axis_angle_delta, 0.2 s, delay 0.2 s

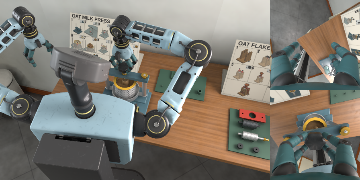R 380 -69 274, 0 -1 -100, -32 -95 1, 35, tips 19 -25 130, 19 26 131, -19 27 131, -19 -27 131. L 402 329 270, 0 0 -100, 79 -61 0, 84, tips 18 50 131, 19 -50 131, -19 -50 131, -19 50 131. Base. Camera -347 -229 1083, 59 9 -80, 13 -99 -2

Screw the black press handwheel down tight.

right position: 0.1 0.0 0.0; rotation: -0.01 0.00 -1.00 63.3; gripper: 2.0; thumb: 0.0 1.4 -0.4; index: 0.0 -2.2 -0.7; middle: 0.0 -2.4 -0.8; ring: 0.0 2.4 -0.9
left position: 0.0 0.0 0.0; rotation: 0.16 -0.99 0.02 0.1; gripper: 8.3; thumb: 0.0 0.0 0.0; index: 0.0 0.0 0.1; middle: 0.0 0.0 0.0; ring: 0.0 0.0 0.0
base: 0.0 0.0 0.0
